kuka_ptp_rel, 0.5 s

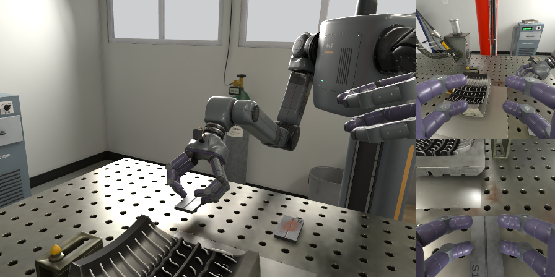R joints 15 -6 -39 100 9 -71 85, 657 165 50, 48 50 -72, 72 -69 0, 34, tips 22 -27 156, 22 26 156, -22 30 157, -22 -30 158. L joints -38 45 58 110 -65 66 -151, 515 487 321, 78 -51 -35, -57 -82 -8, 56, tips 22 37 163, 22 -37 163, -22 -37 163, -22 37 163. Torso joints 666. Camera 845 836 402, -31 -91 -27, -95 31 4

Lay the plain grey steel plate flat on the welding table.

R: PTP_REL {A1 -3.31, A2 5.88, A3 4.46, A4 7.69, A5 4.46, A6 -2.22, A7 -3.14}
R: GRIP(40.2)
R: SET_middle({middle_x 0.0, middle_y 0.1, middle_z -1.6})
R: SET_ring({ring_x 0.0, ring_y 0.9, ring_z -1.6})
L: PTP_REL {A1 0.02, A2 0.02, A3 -0.02, A4 -0.06, A5 0.02, A6 0.02, A7 -0.03}
L: GRIP(55.3)
